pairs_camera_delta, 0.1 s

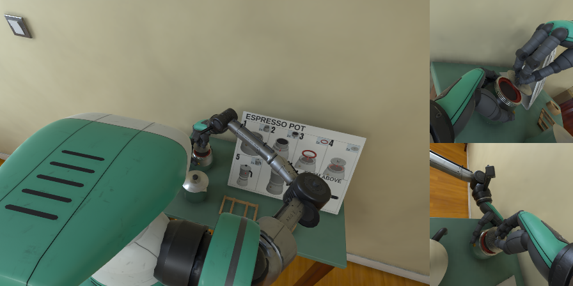R -50 3 1021, -3 68 74, -63 -59 51, 4, tips 15 36 125, 24 55 125, 7 56 126, -10 41 60, -22 41 54. L -51 51 1079, 76 63 -18, -61 58 -54, 78, tips 16 1 125, 21 -90 126, 4 -94 125, -13 -97 122, -28 -93 108. Base. Camera 876, 4 -68 -74

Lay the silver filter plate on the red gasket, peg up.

R: position x=+0 y=+0 z=+3 rotation rx=+0.4 ry=+0.1 rz=+0.2 grip=-4 thumb thumb_x=-1 thumb_y=+7 thumb_z=-2 index index_x=-1 index_y=-2 index_z=-1 middle middle_x=-1 middle_y=-4 middle_z=-2 ring ring_x=+0 ring_y=+0 ring_z=+0 little little_x=+0 little_y=+0 little_z=+0 | L: position x=+0 y=+0 z=+0 rotation rx=-0.2 ry=-0.1 rz=+0.0 grip=-15 thumb thumb_x=-1 thumb_y=-24 thumb_z=+0 index index_x=+0 index_y=+9 index_z=+1 middle middle_x=+0 middle_y=+7 middle_z=+0 ring ring_x=+0 ring_y=+3 ring_z=+0 little little_x=-1 little_y=+0 little_z=+0 | base forward=+0 left=+0 turn_left=+0.0
